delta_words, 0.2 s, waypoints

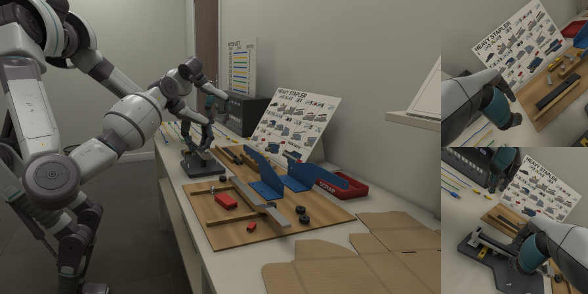R -92 315 1021, 1 100 3, 94 -2 34, 17, tips 21 39 152, 30 76 154, 6 77 154. L -9 250 1212, 0 100 0, -99 0 -14, 18, tips 21 -31 153, 23 -85 155, 8 -55 93. Camera 385, 0 30 96, 100 0 0

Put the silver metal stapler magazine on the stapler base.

R left 1 down 3 cw 1 close 15t504525491i499481492m501492497 L right 0 open 1t500500500i500501500m500500500
